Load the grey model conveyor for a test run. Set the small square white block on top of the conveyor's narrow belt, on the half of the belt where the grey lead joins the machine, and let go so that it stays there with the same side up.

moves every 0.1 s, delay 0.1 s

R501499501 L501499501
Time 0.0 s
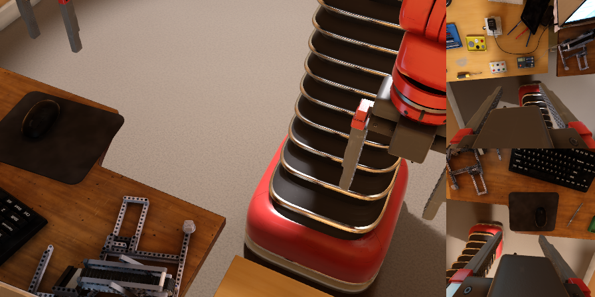C549 R432638432500600500411500545080e474575458 L549616331500600500410500545080e578554369

R501500500 L501501501
R501505501e500507497 L501506501e499505498
R502512501e500515498 L501513501e500513498
R502521501e500524498 L501522501e500521498
R502528500e500530498 L501528501e500527499
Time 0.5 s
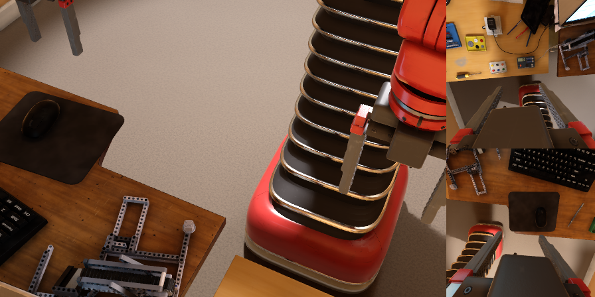C549 R432643432500600500411500545080e474579457 L549621331500600500411500545080e578558369

R501534500e500534498 L501534501e499532499
R501534501e500534498 L501534501e499533499
R501533501e500533498 L501533501e499532499
R501529501e500531498 L501530501e500529499
R501529501e500531498 L501530501e500529498
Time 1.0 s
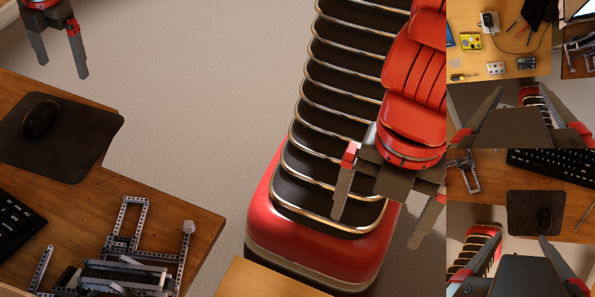C549 R432655432500600500411500545080e474592457 L549634331500600500411500545080e578571369

R501529501e500531498 L501530501e500529498
R501529501e500531498 L501529501e500529498
R502529501e500531498 L501529501e500529499
R502529501e500530498 L501529501e500529498
R502527501e500529498 L502528501e500527498
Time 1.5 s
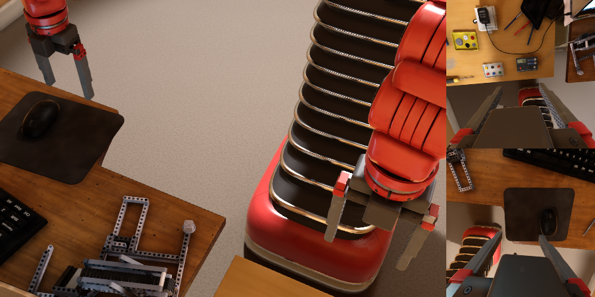C549 R432668432500600500411500545080e474605457 L549646331500600500411500545080e578584369

R501524501e500527497 L502524501e500524498
R501518501e499522497 L501518501e500520498
L501510501
hold
R501500500
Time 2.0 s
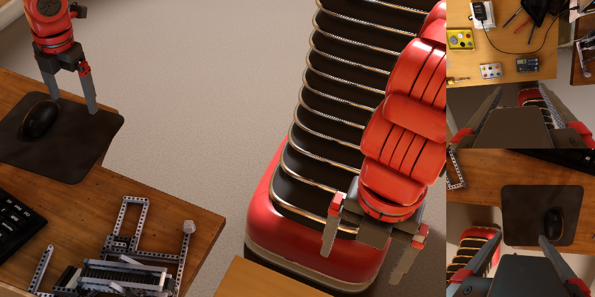C549 R432675432500600500411500545080e474613457 L549653331500600500410500545080e578591369

hold
hold
hold
hold
R508499494498498501495
R515499486496495501490
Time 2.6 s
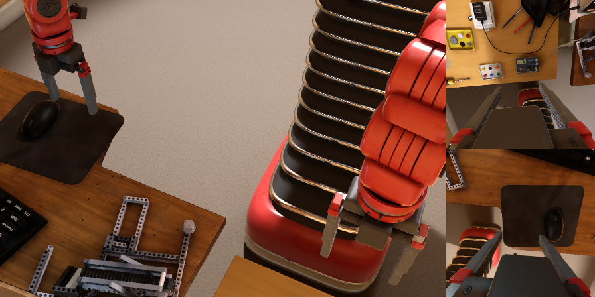C549 R433675431500600499410500544080e474613457 L549653331500600500411500545080e578591369

R527499475494492502500
R536499468493490501484
R545500462492489501500e502517513
R549499458492488501494
R551499455491488501500e505518499
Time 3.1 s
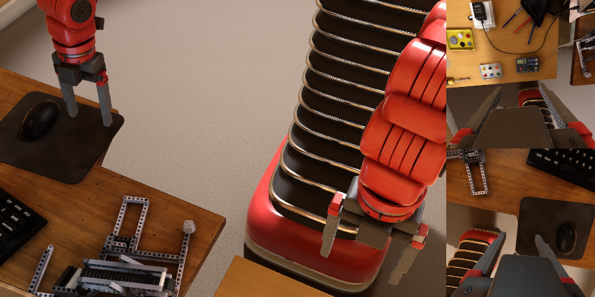C549 R446675418497600491405500532057e476617463 L549653331500600500411500545080e578591369

R551498453491488501493
R550498454491489500500
R550499454491489500494
R550499453490488500500
R550501452490488501494
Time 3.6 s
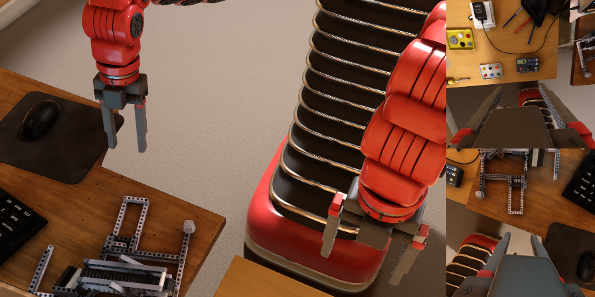C549 R466675399498598479401501516044e481622458 L549653331500600500411500545080e578591369

R551501452490488501500
R550503453491489501496
R546505459492490501500
R539507466494492501500e521510482
R529507476496495501500
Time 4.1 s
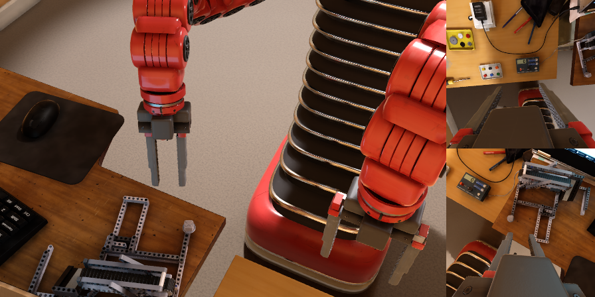C549 R486677379500595467400500500034e490628449 L549653331500600500411500545080e578592369

R520505484
R511503492
hold
R501500500
hold
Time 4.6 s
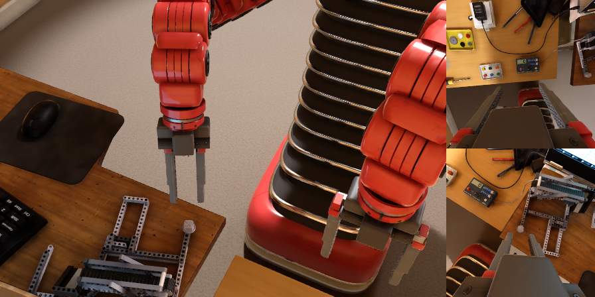C549 R489679376500594466400500499034e493629446 L549653331500600500411500545080e578591369

hold
hold
hold
R501498502
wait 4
R500507498500500500503
R501515495500500500496
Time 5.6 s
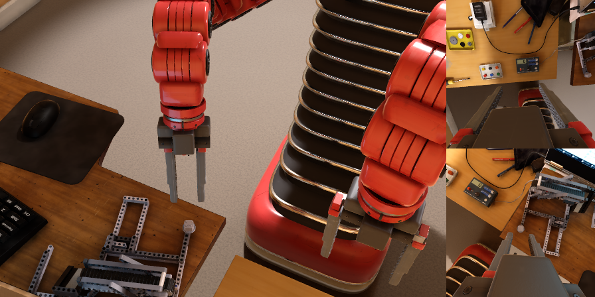C549 R489679376500594466400500499034e493629446 L549653331500600500411500545080e578591369

R501524492
R502526491499501500500
R501524490
R501520492
R501514494
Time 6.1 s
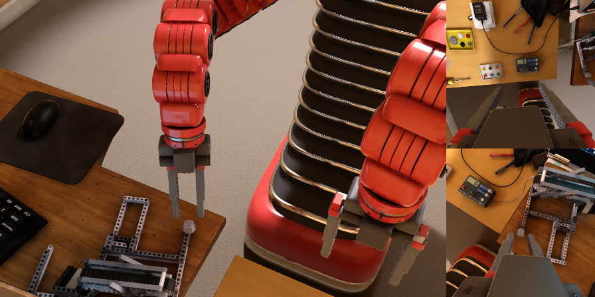C549 R490688373501594466400501500030e497634444 L549653331500600500411500545080e578591369

R500508496
hold
hold
hold
R500499501500500500479
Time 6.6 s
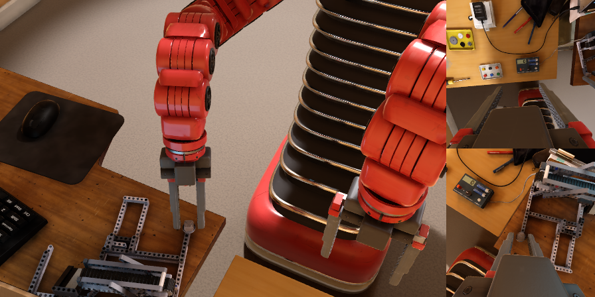C549 R490692371500594466400500500030e498636443 L549653331500600500411500545080e578591369

hold
hold
hold
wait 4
R500493500
R500486499
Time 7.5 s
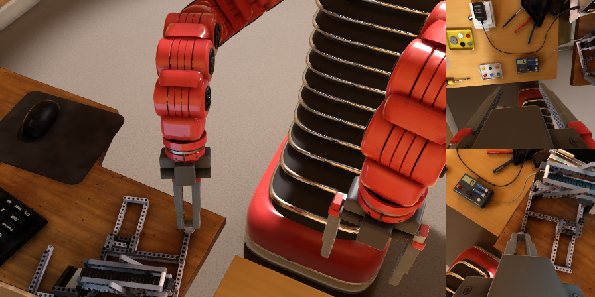C549 R490691371500594466400500500015e498636443 L549653331500600500411500545080e578591369

R498475496500501500500
R495467492500503500500
R491461483500504500500
R486460474500505500500
R480463463500505500500
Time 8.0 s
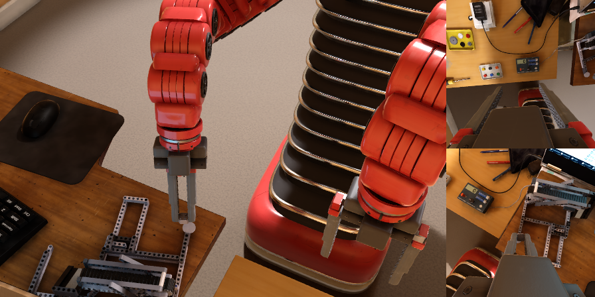C549 R487679367500594466400501503015e497628437 L549653331500600500411500545080e578591369

R476470457500506501500
R474481453499506501500
R475492453499506502500e521464441
R478502458500505502500
R482506464500504503500e507467456
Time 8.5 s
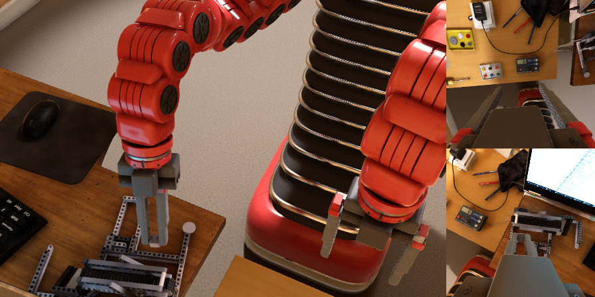C549 R476673348499594466401503511015e503612414 L549653331500600500411500545080e578592369

R487507475500503503500
R490506484 L500499501
hold
hold
R499499501 L500499502
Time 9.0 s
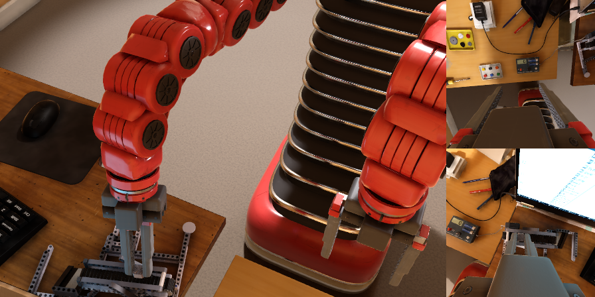C549 R472675340495594466401500514015e503604405 L549653331500600500410500545080e578592369

hold
hold
L501499501
R501501503500501500500
R501505505
R501511507
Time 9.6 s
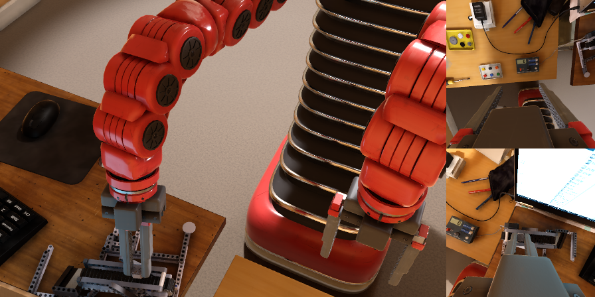C549 R472676341495594466401500514015e503605406 L549653331500600500411500545080e578592369

R501515505
R501515503
R501512501499501500500
R500508501
hold
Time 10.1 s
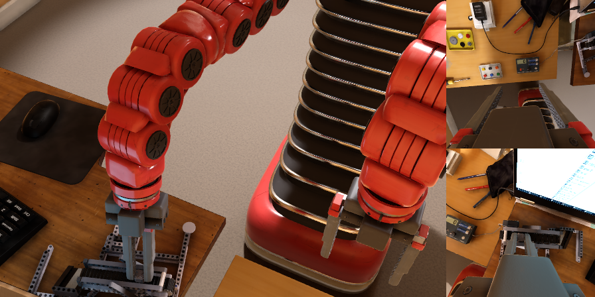C549 R472682342495594466401500515015e503609406 L549653331500600500411500545080e578592369

R501502502500500500500
hold
hold
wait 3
R501500503
hold
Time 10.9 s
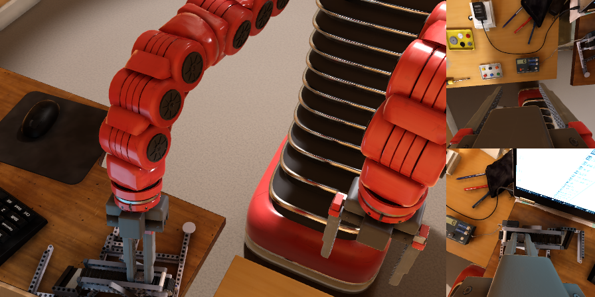C549 R472682342495594466401500515015e503609406 L549653331500600500411500545080e578592369

hold
R501500503
hold
hold
hold
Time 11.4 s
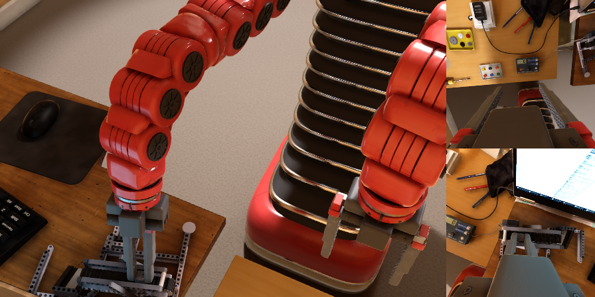C549 R472682342495594466401500515015e503609407 L549653331500600500411500545080e578592369

R501500502500500500514
R501500502500500500509
hold
hold
hold
hold
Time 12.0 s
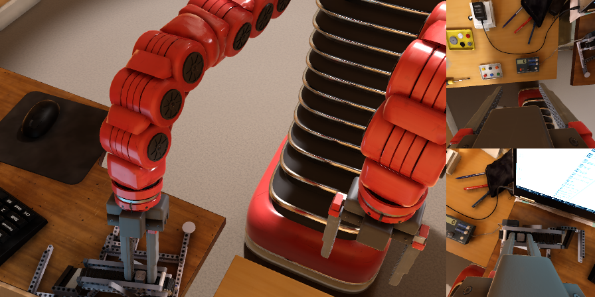C549 R472683342495594466401500515024e503610407 L549653331500600500411500545080e578592369

R501496501
R501490502
R501481502
R501470502
R501463502500500500518
R501459505
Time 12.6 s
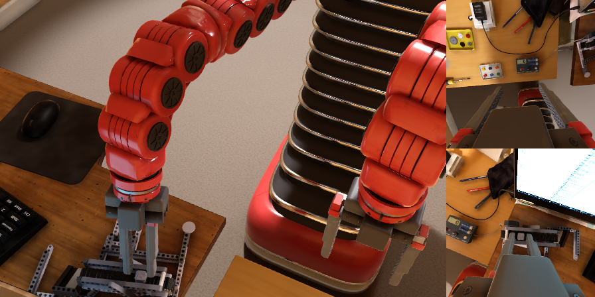C549 R473675343495594466401500515026e504608408 L549653331500600500411500545080e578592369

R502460505500500500536
R503465507
R502472505500500499525
R502480504
R502487502500500499500
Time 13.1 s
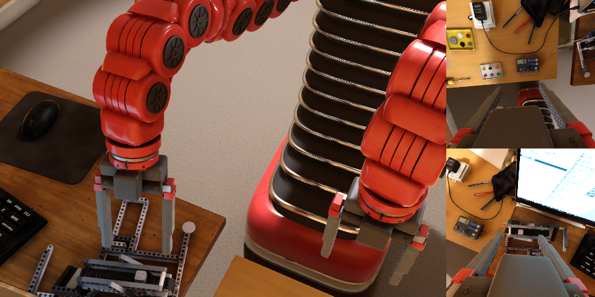C549 R473661344495594466401500515080e504604409 L549653331500600500411500545080e578592369

hold
hold
hold
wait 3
R500498501
hold
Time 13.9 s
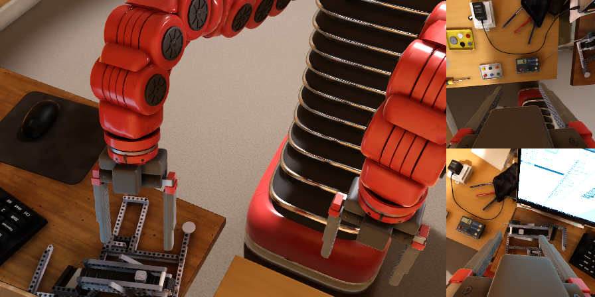C549 R474660344495594466401500515080e504603409 L549653331500600500411500545080e578592369

hold
hold
hold
hold
hold
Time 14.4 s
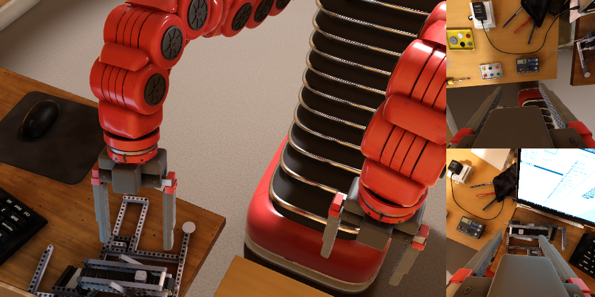C549 R473660344495594466401500515080e504602409 L549653331500600500411500545080e578592369

hold
hold
hold
hold
hold
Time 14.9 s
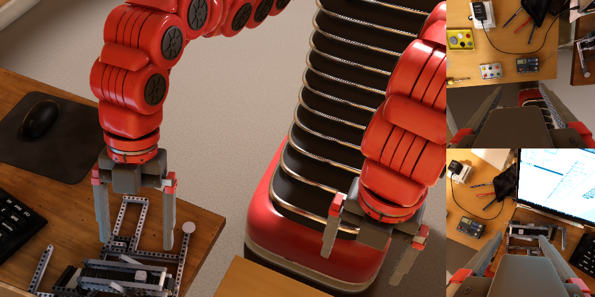C549 R473660344495594466401500515080e504602409 L549653331500600500411500545080e578592369

done
